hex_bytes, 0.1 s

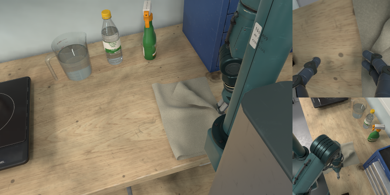R 242 634 468, 26 97 3, -96 26 -10, 69, tips 0 -42 123, 10 41 123, -10 41 123. Camera 671, -4 76 65, 100 6 0

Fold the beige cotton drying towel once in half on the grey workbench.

8178137FD7FE81F86E570800800800800800800800800800
